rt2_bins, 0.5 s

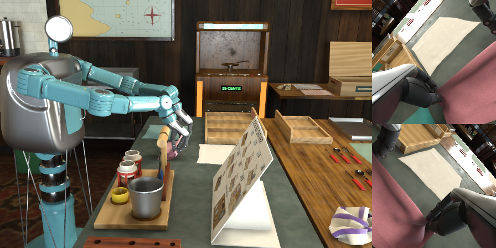R 633 -101 44, -19 -2 -98, 98 2 -19, 0, tips 12 37 124, 21 48 125, 4 52 125. L 642 92 44, -19 3 -98, -98 9 20, 0, tips 17 -43 124, 21 -59 124, 4 -52 126. Base. Camera 747 -1573 601, -5 96 -28, 100 5 1

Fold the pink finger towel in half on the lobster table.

0 144 128 118 128 137 128 255 128 128 128 128 128 128 128 128 128 143 128 118 129 137 129 255 128 128 128 128 128 128 128 128 128 128 128 128
